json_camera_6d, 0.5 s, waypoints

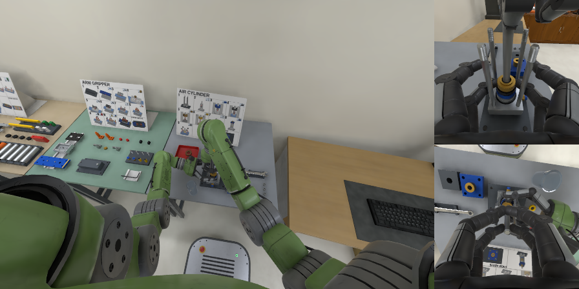R -18 104 727, 0 59 81, -100 0 0, 0, tips 18 -6 143, 18 4 142, -18 11 145, -18 -10 145. L -21 140 808, 96 26 13, -14 80 -58, 73, tips 18 44 147, 18 -44 147, -18 -22 147, -18 22 147. Base. Camera 832, 0 -59 -81
{"right": {"position": [-0.018, 0.104, 0.727], "rotation": [0.000, 0.809, -0.587, -1.000, 0.000, 0.000], "gripper": 0.000, "thumb": [0.018, -0.006, 0.143], "index": [0.018, 0.004, 0.142], "middle": [-0.018, 0.011, 0.145], "ring": [-0.018, -0.010, 0.145]}, "left": {"position": [-0.021, 0.140, 0.808], "rotation": [0.257, -0.537, -0.804, -0.143, 0.801, -0.581], "gripper": 0.073, "thumb": [0.018, 0.044, 0.147], "index": [0.018, -0.044, 0.147], "middle": [-0.018, -0.022, 0.147], "ring": [-0.018, 0.022, 0.147]}, "base": [0.000, 0.000, 0.000]}

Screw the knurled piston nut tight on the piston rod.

{"right": {"position": [-0.006, 0.100, 0.728], "rotation": [0.643, 0.622, -0.446, -0.765, 0.520, -0.379], "gripper": 0.000, "thumb": [0.018, 0.014, 0.131], "index": [0.018, -0.024, 0.123], "middle": [-0.018, -0.026, 0.121], "ring": [-0.018, 0.026, 0.121]}, "left": {"position": [-0.021, 0.140, 0.808], "rotation": [0.258, -0.537, -0.803, -0.143, 0.801, -0.581], "gripper": 0.073, "thumb": [0.018, 0.044, 0.147], "index": [0.018, -0.045, 0.147], "middle": [-0.018, -0.013, 0.145], "ring": [-0.018, 0.013, 0.145]}, "base": [0.000, 0.000, 0.000]}
